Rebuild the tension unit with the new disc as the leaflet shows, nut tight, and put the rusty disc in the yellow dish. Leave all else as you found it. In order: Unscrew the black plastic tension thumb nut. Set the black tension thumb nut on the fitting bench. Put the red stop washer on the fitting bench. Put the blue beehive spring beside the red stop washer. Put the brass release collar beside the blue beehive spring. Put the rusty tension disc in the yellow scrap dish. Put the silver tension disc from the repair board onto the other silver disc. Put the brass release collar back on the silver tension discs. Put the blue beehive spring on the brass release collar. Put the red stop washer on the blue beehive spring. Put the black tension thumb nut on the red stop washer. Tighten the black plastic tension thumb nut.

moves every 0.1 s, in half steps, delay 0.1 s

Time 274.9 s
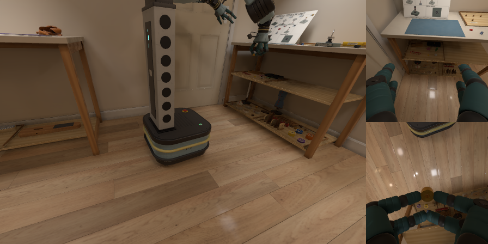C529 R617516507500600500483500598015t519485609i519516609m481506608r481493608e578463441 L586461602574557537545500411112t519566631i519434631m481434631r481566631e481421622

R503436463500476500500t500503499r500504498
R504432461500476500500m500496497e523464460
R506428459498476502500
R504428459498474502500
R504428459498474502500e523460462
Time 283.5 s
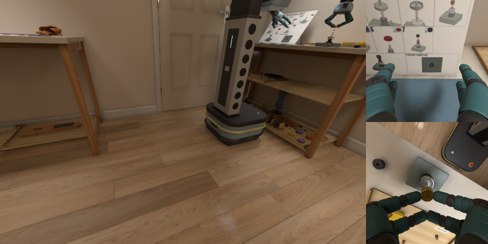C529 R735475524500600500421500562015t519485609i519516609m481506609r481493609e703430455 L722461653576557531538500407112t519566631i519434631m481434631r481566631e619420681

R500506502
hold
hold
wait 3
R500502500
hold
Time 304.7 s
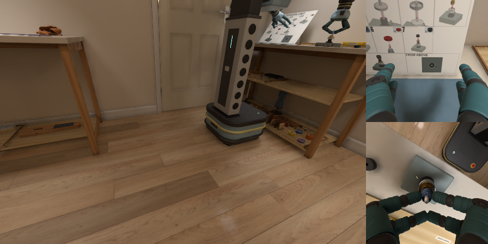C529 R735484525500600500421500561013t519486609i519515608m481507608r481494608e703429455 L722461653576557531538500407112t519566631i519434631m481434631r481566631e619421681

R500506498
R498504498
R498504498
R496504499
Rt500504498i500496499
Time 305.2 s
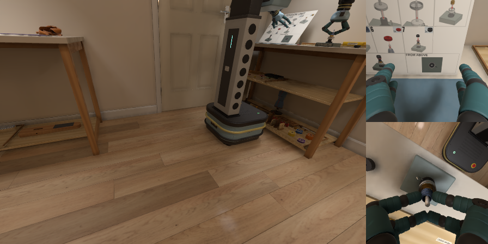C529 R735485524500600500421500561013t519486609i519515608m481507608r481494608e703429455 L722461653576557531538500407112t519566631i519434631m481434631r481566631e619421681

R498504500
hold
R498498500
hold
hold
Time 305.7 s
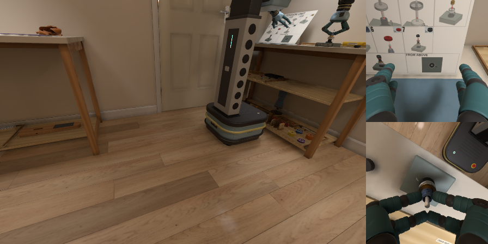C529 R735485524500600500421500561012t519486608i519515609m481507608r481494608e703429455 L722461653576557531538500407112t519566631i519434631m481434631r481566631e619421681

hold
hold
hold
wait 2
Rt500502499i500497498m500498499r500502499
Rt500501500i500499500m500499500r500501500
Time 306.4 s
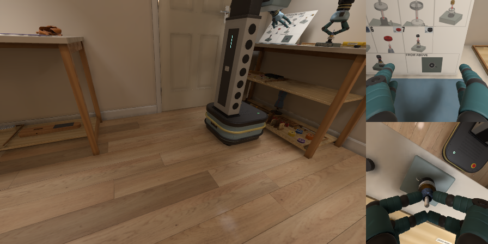C529 R735485524500600500421500561012t519486608i519515609m481507608r481494608e703429455 L722461653576557531538500407112t519566631i519434631m481434631r481566631e619421681

Rt500498500i500502500m500502500r500498500
Rt500496500i500504500m500504500r500496500
Rt500493500i500507500m500509500r500491500
Rt500491501i500509501m500516501r500483501
Ri500506500
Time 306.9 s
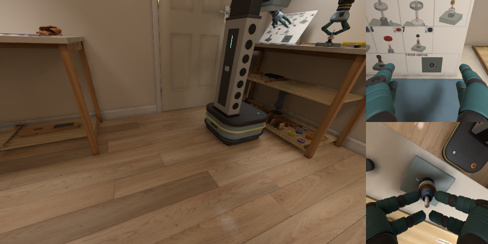C529 R735485524500600500421500561023t519481609i519520609m481513608r481488608e703429455 L722461653576557531538500407112t519566631i519434631m481434631r481566631e619421681

hold
hold
Rm500502500r500498500
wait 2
R498494500
R498488500
R498478500
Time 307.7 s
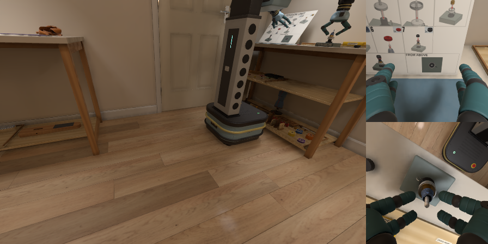C529 R735485524500600500421500561033t519476610i519525609m481524609r481476609e703429455 L722461653576557531538500407112t519566631i519434631m481434631r481566631e619421681

R500472498
R500464498
R500458500
R498454502
R497456508
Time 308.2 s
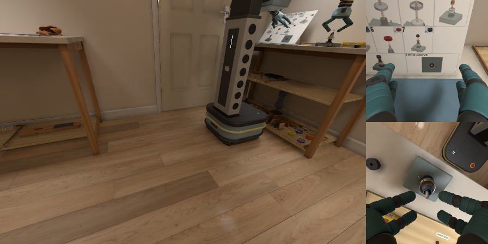C529 R735480524500600500421500561033t519476610i519525609m481525609r481476609e703428455 L722461653576557531538500407112t519566631i519434631m481434631r481566631e619421681

R493466523
R490478540
R488488558
R486492571
R485496577
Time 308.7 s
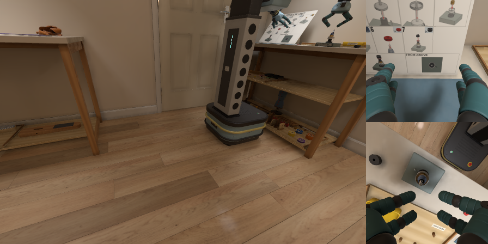C529 R734474529500600500421500561033t519476610i519525609m481525609r481476609e707429459 L722461653576557531538500407112t519566631i519434631m481434631r481566631e619421681

R483500579
R481504580
R481508580502502500500e534516568
R483512579e534506566
R485514579
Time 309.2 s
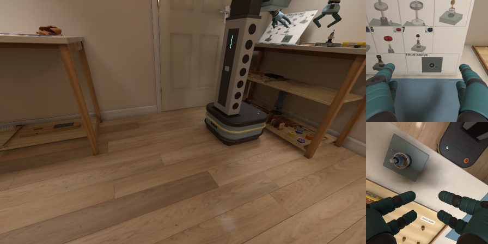C529 R731474544500600500421500561033t519476610i519525609m481525609r481475609e714435472 L722461653576557531538500407112t519566631i519434631m481434631r481566631e619421681

R485520581
R485524581
R485526577
R486526573
R487530566502500498500
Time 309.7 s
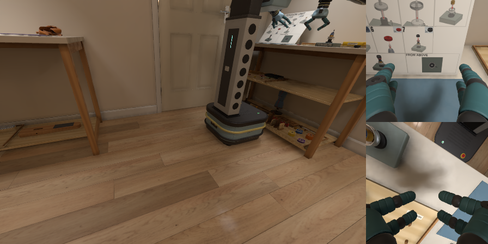C529 R729478560499600500421500562033t519476610i519525609m481525609r481475609e719438486 L722461653576557531538500407112t519566631i519434631m481434631r481566631e619421681

R489532560
R489534552
R492534546
R494536539
R495538533
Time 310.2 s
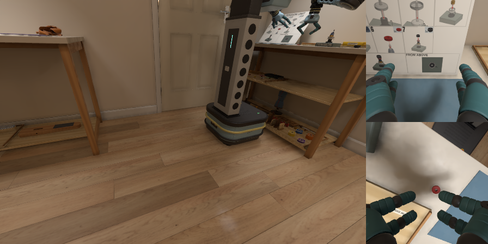C529 R727484572500600500421500562033t519476610i519525609m481525609r481475609e719441497 L722461653576557531538500407112t519566631i519434631m481434631r481566631e619421681

R494540529
R494540525
R495538521
R494534517
R496528513
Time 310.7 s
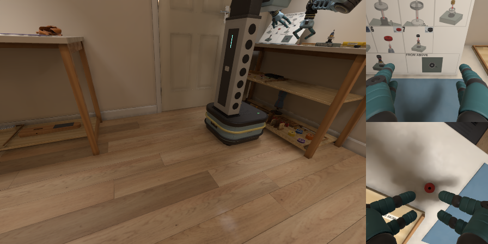C529 R726492578500600500421500562033t519476610i519525609m481525609r481475609e718444502 L722461653576557531538500407112t519566631i519434631m481434631r481566631e618421681

R497522508
R497514505
R498508502
hold
hold
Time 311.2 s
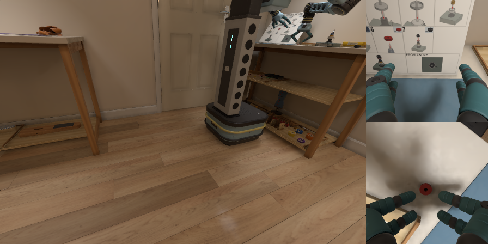C529 R726496580500600500421500562033t519476610i519525609m481525609r481475609e717445504 L722461653576557531538500407112t519566631i519434631m481434631r481566631e618421681

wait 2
R500504498
R500508498
R502512498
R499512496
R499512496
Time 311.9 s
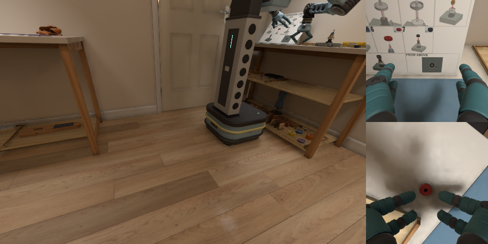C529 R726497580500600500421500562033t519476610i519525609m481525609r481475609e717446504 L722461653576557531538500407112t519566631i519434631m481434631r481566631e618421681

R499510496
R500510498
R500508498
R498506500
R498506500
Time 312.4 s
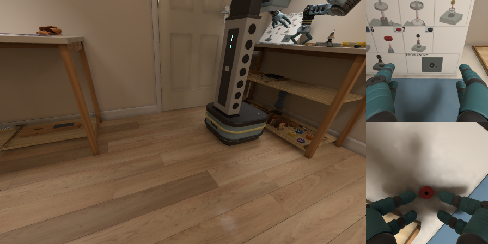C529 R726500580500600500421500562033t519476610i519525609m481525609r481475609e717446504 L722461653576557531538500407112t519566631i519434631m481434631r481566631e618421681

R498504498
R500504498
hold
R500502498
R500504498t500499500
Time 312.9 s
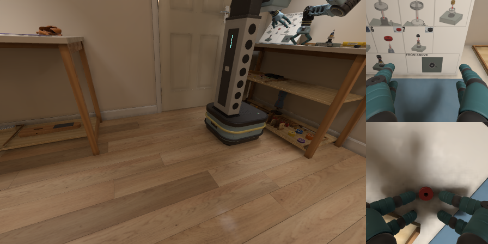C529 R726501580500600500421500562033t519476609i519525609m481525609r481475609e717447504 L721461653576557531538500407112t519566631i519434631m481434631r481566631e618421681

hold
R500500498
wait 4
Rt500499501
Ri500500501
hold
hold
hold
Rt500504500i500496500m500495500r500505500
hold
Rt500505500i500495500m500495500r500505500
Rt500505500i500495500m500495500r500505500
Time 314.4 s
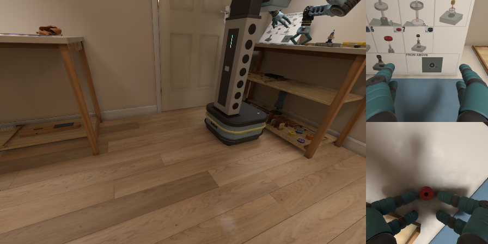C529 R726501580500600500421500562028t519478609i519522609m481521609r481479609e717447504 L722461653576557531538500407112t519566631i519434631m481434631r481566631e618421681

Rt500505500i500495500m500495500r500505500
Rt500505500i500495500m500495500r500505500
R500502498t500505500i500495500m500495500r500505500
Rt500499500i500500499m500495500r500505500
Ri500501499m500495500r500505500
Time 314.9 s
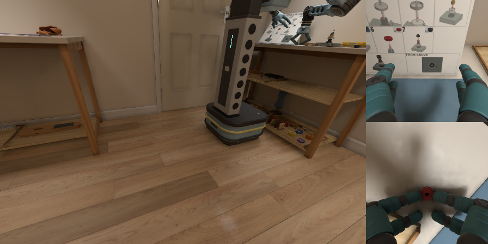C529 R726501580500600500421500562015t519485610i519516610m481514609r481486609e717447504 L722461653576557531538500407112t519566631i519434631m481434631r481566631e618421681

R498502498m500495500r500505500
R498500498m500495500r500505500
Rm500495500r500505500
Rm500499500r500501500
R500500498t500502499i500497499m500499498r500501498
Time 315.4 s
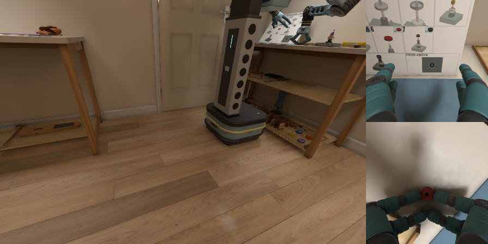C529 R726501580500600500421500562018t519483609i519517609m481507609r481493609e717447504 L722461653576557531538500407112t519566631i519434631m481434631r481566631e618421681

R500502498t500503498i500496498m500498497r500502497
hold
Rt500502499i500496498m500497498r500503498
Ri500497499
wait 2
R500496498
R500494500
R498490498
R498486498
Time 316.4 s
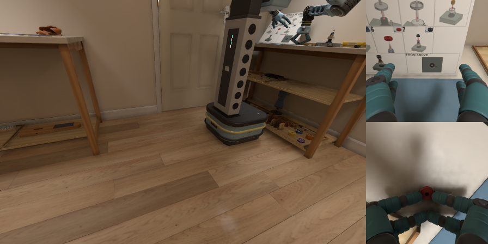C529 R726501580500600500421500562013t519486607i519514607m481506608r481494608e717447504 L722461653576557531538500407112t519566631i519434631m481434631r481566631e618421681

R498480498t500501500i500498499
R500478498
Rt500502500
R498490498
Rt500502499m500497499r500503499
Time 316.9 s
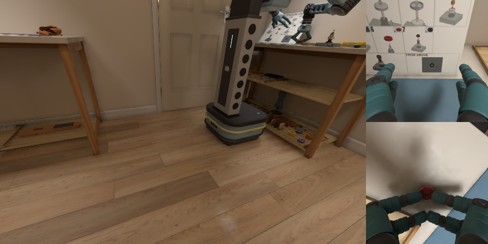C529 R726497580500600501421500562012t519486608i519514608m481506608r481494608e717446504 L722461653576557531538500407112t519566631i519434631m481434631r481566631e618421681

hold
Ri500497499
hold
hold
R499498492
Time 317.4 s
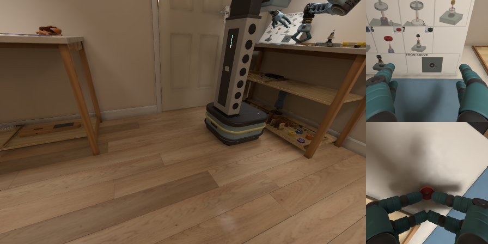C529 R726497580500600500421500562012t519486608i519514608m481506608r481494608e717446504 L722461653576557531538500407112t519566631i519434631m481434631r481566631e618421681

R500498486
R501498476
R501498467
R502496459
R501494453
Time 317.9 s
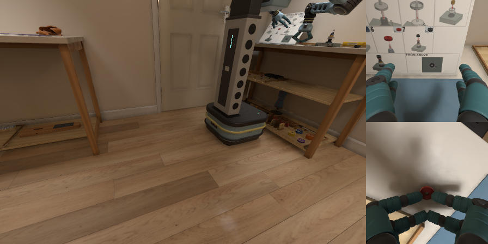C529 R726497577500600501421500562012t519486608i519514608m481506608r481494608e717445501 L722461653576557531538500407112t519566631i519434631m481434631r481566631e618421681

R503492449
R502490445
R504490445
R504488443498498500500
R504488445
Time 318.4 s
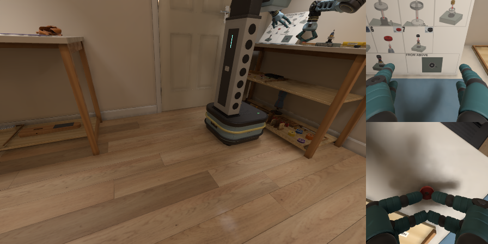C529 R727495567501600501421500561012t519486608i519514608m481506608r481494608e717444492 L722461653576557531538500407112t519566631i519434631m481434631r481566631e618421681

R505486449
R505486453
R504488457
R503490465
R502492473
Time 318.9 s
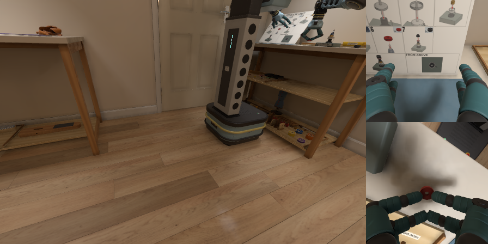C529 R728493558501600500421500561012t519486608i519514608m481506608r481494608e716442483 L722461653576557531538500407112t519566631i519434631m481434631r481566631e618421681

hold
hold
R499498496
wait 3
R499496496
R499490494
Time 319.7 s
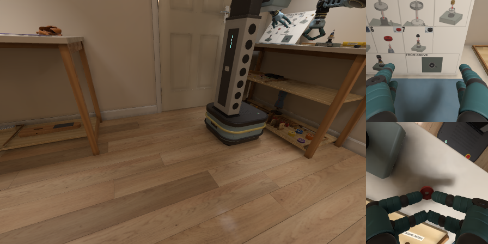C529 R728492555500600500421500561012t519486608i519514608m481506608r481494608e715441480 L722461653576557531538500407112t519566631i519434631m481434631r481566631e618421681

R499482492
R498474488
R500468484
R503464481
R505462477
